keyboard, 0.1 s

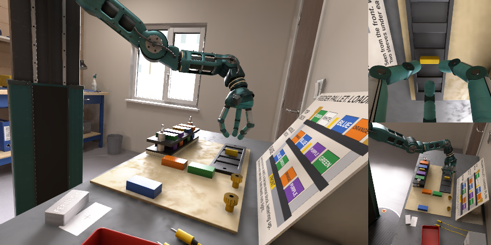R 190 137 648, 0 100 0, -63 0 78, 33, tips 0 -25 152, 22 12 152, -22 13 152. Base. Camera 235, 2 17 98, 99 -10 0

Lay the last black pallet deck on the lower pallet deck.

> f9
